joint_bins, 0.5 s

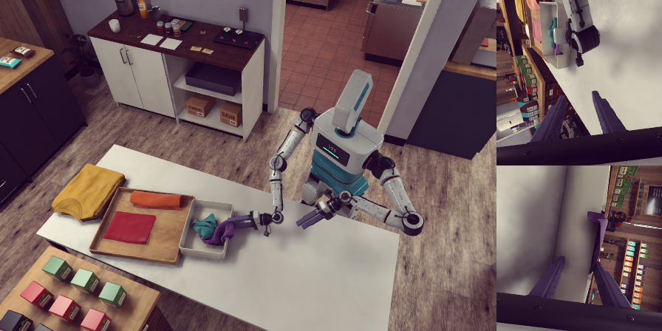R joints 55 -1 -90 44 -13 -87 23, 676 -183 60, 72 -65 -23, 17 -16 97, 58. L joints 91 61 -106 142 24 -58 -11, 472 130 217, 75 -33 -57, -52 23 -82, 51. Torso joints 399. Base. Camera 1234 611 1721, -42 -48 -77, -75 66 -1

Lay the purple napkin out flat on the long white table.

128 128 128 128 128 128 128 115 128 128 128 128 128 128 128 102 128 128 128 117
